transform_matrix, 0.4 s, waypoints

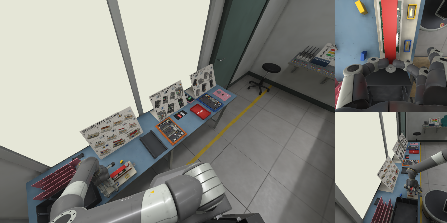R 334 484 89, -1 0 -100, -94 -33 0, 8, tips 0 -18 157, 30 100 174, 0 14 158, -30 100 174. Base. Camera 14 134 1063, 62 -19 -76, -29 -96 0
matrix: 0.333 -0.943 -0.005 0.334 -0.943 -0.333 0.002 0.484 -0.004 0.004 -1.000 0.089; gripper: 0.008; thumb: 0.000 -0.018 0.157; index: 0.030 0.100 0.174; middle: 0.000 0.014 0.158; ring: -0.030 0.100 0.174
base: 0.000 0.000 0.000

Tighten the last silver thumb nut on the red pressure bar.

matrix: 0.324 -0.946 -0.005 0.331 -0.946 -0.324 0.001 0.492 -0.002 0.004 -1.000 0.091; gripper: 0.016; thumb: 0.000 -0.023 0.158; middle: 0.000 0.018 0.159
